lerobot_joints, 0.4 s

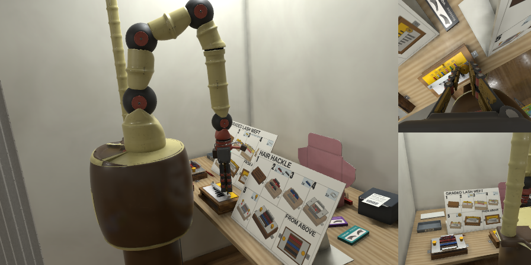R joints 3 9 51 117 -2 2 -163, 343 -17 102, 0 0 -100, -32 -95 0, 23. Torso joints 345. Base. Camera 31 -1217 662, 17 95 -25, 98 -20 -9
{"j1.pos": 3.3, "j2.pos": 8.9, "j3.pos": 51.4, "j4.pos": 117.3, "j5.pos": -1.8, "j6.pos": 2.1, "j7.pos": -162.9, "grip.pos": 18, "t1.pos": 345.1, "forward.pos": 0.0, "left.pos": 0.0, "turn_left.pos": 0.0}

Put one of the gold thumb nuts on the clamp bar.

{"j1.pos": 3.1, "j2.pos": 9.9, "j3.pos": 52.2, "j4.pos": 116.2, "j5.pos": -2.3, "j6.pos": 1.3, "j7.pos": -162.1, "grip.pos": 0, "t1.pos": 345.1, "forward.pos": 0.0, "left.pos": -0.1, "turn_left.pos": 0.0}
